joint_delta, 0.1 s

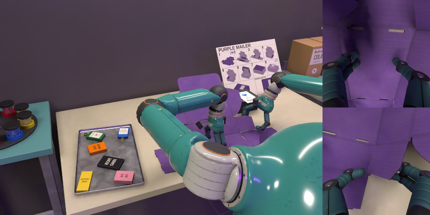R joints 94 63 -67 72 111 -73 6, 607 -208 24, -2 44 -90, 95 29 12, 46, tips 0 -32 130, 12 32 131, -12 31 131. L joints 106 39 -75 90 -94 87 78, 509 20 19, -1 0 -100, 100 6 -1, 76, tips 0 47 146, 12 -47 147, -12 -46 147. Torso joints 381. Base. Camera -347 452 713, 85 -21 -48, -25 -97 -1

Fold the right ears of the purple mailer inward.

R505554502619461510456499t500499501i500499500m500500500 L493498491503485490505499t500499500i500503500m500500500 T499 B500500500
